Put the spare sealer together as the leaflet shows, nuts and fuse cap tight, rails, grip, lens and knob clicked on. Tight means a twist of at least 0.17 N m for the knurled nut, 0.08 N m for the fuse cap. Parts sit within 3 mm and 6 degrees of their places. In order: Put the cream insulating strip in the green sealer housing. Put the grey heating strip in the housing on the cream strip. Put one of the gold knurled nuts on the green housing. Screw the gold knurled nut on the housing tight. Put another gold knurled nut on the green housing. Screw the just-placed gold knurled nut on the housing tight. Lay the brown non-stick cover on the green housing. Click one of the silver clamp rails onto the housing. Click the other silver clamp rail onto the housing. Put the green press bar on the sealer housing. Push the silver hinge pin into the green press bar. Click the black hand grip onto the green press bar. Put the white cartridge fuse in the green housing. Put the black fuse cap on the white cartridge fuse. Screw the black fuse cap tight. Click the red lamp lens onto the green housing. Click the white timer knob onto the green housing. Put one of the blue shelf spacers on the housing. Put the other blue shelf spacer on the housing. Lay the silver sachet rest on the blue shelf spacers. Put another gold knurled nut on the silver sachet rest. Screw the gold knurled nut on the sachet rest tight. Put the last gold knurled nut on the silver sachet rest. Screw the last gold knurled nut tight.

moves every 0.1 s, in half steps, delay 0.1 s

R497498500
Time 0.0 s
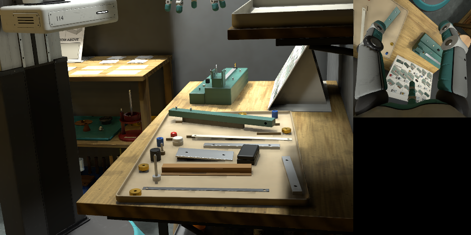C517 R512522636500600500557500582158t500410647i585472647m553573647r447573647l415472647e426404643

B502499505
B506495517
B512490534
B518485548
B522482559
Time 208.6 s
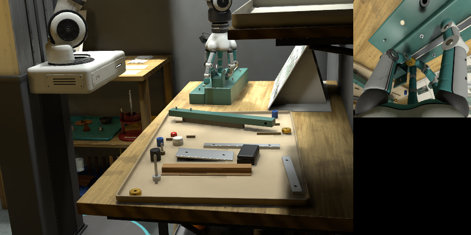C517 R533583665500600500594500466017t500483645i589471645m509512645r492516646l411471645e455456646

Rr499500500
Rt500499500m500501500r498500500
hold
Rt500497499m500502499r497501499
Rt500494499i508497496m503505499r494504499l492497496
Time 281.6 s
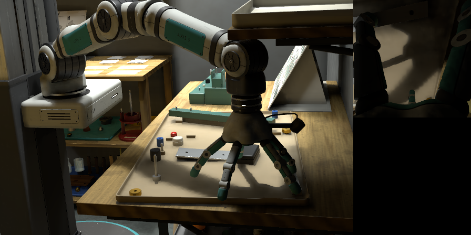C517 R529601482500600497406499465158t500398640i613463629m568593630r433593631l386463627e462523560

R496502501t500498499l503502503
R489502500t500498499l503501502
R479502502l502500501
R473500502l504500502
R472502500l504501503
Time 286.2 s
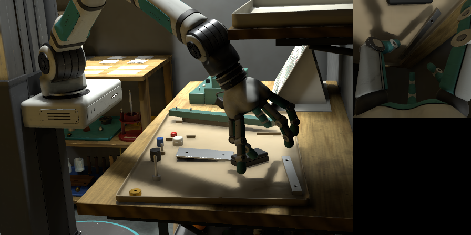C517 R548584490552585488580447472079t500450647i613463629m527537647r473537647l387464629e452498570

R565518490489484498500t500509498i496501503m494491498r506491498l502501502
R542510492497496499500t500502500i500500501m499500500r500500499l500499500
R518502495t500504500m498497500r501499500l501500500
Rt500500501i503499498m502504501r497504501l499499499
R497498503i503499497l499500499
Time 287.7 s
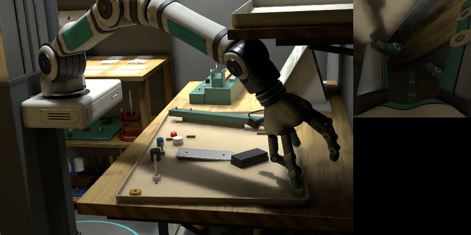C517 R565592486553584487581446480073t500455646i613463629m526536647r474536647l387463629e463515565

R500510500
R490506502
R481502501t500499500
R475500501
R473500502t500497501
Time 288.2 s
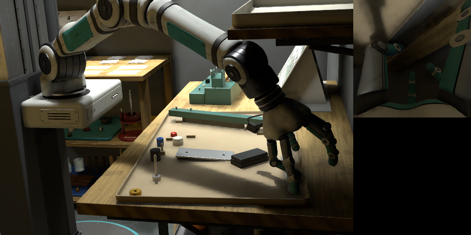C517 R563594485553584487581445480072t500457646i613463629m526536647r474536647l387463629e462514565

R471500503t500496501
R471500503t500496501
R470500501t500495501
R470500501t500495501
R470500501
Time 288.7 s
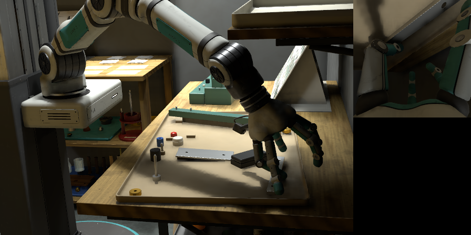C517 R554594486553584487581445480072t500456646i613463629m526536647r474536647l387463629e457507566

R471500503t500495501
R471500503
R477494500
R487480501t500496501
R494468502
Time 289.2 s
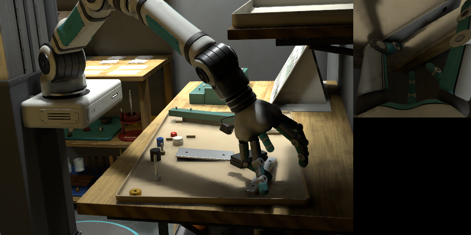C517 R549594486553584487581446480075t500453647i613463629m526536647r474536647l387463629e454504566

R493462503t500502500
R493468503t500503499
R496480501t500503499
hold
hold
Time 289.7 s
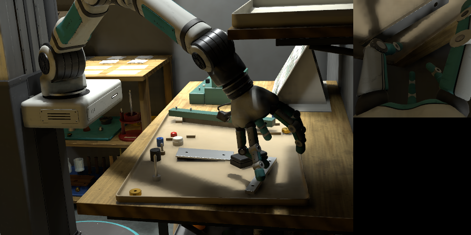C517 R548587486553584487581445480074t500454647i613463629m526536647r474536647l387463629e452500568

hold
R473488508t500503498m498497497r502497497
R447476514502504499500t500506495m496494493r504495493
R434468517514524497500t500509490m494492489r506492489
R434472517528546495500t500511488m494492489r506492489
R458484514539564496500t500511491m494492492r506492492
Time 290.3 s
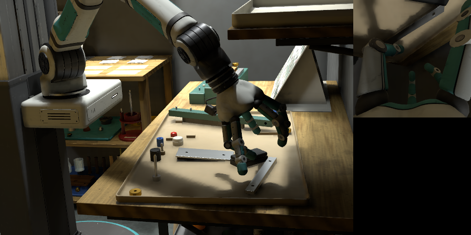C517 R537582489553584487577446466057t500462639i613463629m521529638r479529638l387463629e445491573

R486496508544574496500t500509495m494492496r506492496
R501504504545578495500t500506499m498497499r502498499
R503504501545580493500m498497500r502497500
R501502502544582492500t500503500m499498500r502498500
R501502504544582492500t500495502i499501501m498497499r502497499
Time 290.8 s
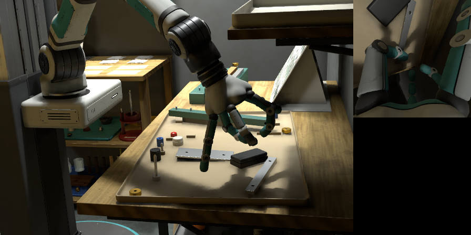C517 R534582490548587486526470408037t500474633i613463629m515521633r484522633l387463629e445490574

R501502504544582492500t500502500i500501500m499498500r501498500
R501502504541582490500t500505497i499501501m498498498r502497498l501500501
R500502504539582491500t500510495i494502505m497496497r503495497l505502505
R500502504539584491500t500501499i501499499m500501500r500501500l500500499
R501504504539584491500m501501501r499502501
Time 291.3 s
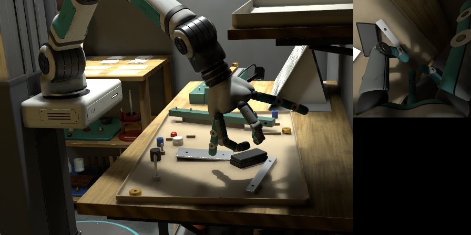C517 R534583491544588485458505410028t500478631i611464631m513518631r487518631l388464630e446491574

R501504504539584489500
R501502504537584490500t500499501m501501501r499501501l496499496
R501500504537584490500l496499496
R501502504535584491500
R501506504533586491500
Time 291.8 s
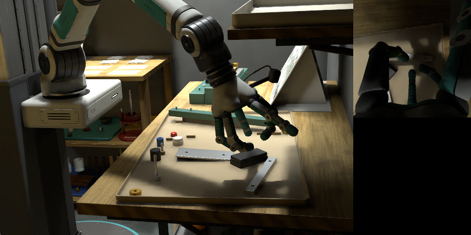C517 R535585491539590484409537483032t500476632i613463629m514519632r486519632l390465632e448492574

R501514504529578493500
R501526502522556500500
R501528502515532505500
R501514502506514504500
R499502503500504500500
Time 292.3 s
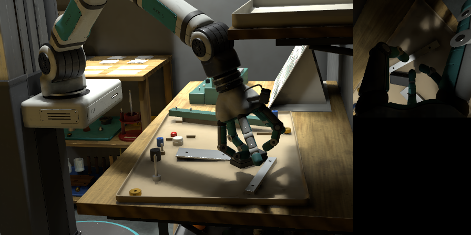C517 R535590492532593484414536537032t500476632i613463629m514519632r486519632l390465632e451495573

hold
hold
R497512499503500507500
R499526498505500518500t500503499i499501501m499498499r501498499l497499497
R502530499505500519500t500501500i500501500m499499500r501499500
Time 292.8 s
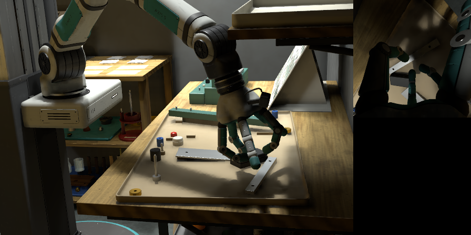C517 R535593492528595485414532540032t500476632i613463629m514519632r486519632l390465632e454498571

R502526499505502518500t500502499i499500501m499498499r501498499
R501522497503502514500t500505497i495501504m497496497r503496497l500500499
R502518499502500512500t500501500i500499500m499500500r500499500l497499497
R500514500502500510500t500502499i498501502m499498499r502498499l498499498
R500514500502500510500t500497502i503499497m501502502r499502502
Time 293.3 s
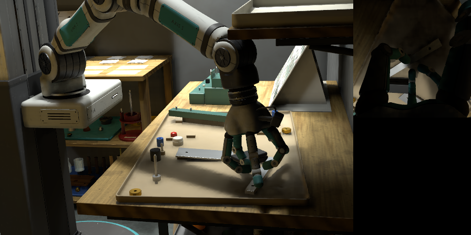C517 R535600491514598488411517541024t500480631i611464631m512517631r488516631l392465634e460507568

R500514500502500510500t500498502l496498496
R500514500501500508500
R500506500500500504500
hold
Rl496499496
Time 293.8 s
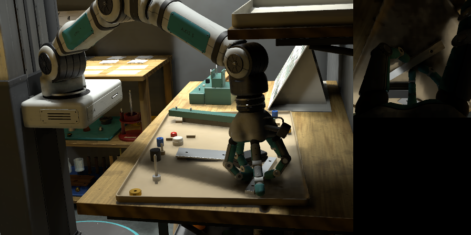C517 R535603491507599489410511541028t500478633i613463629m513518632r487518632l391464633e462511567

hold
Rt500502500m499499500r501499500
Rt500505500m498496500r503496500
Rt500505500
Rt500505500m497496500r503496500
Rt500505500m497496500r503496500
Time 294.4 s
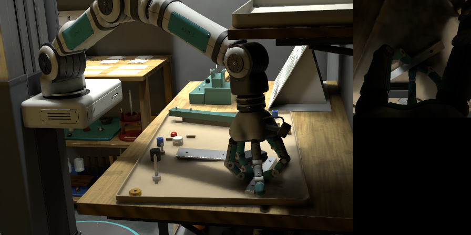C517 R535603491507599489410511541020t500483633i613463629m511515632r489515633l391464632e462511567

Rt500501499m499499499r500499499l497499497
Rt500503497i498501502m499498497r501497497l498499498
Rt500505495i495502504m498496496r503496496l501500501
Ri494502505r503495496l505502504
Ri494502505m497495497l506502505
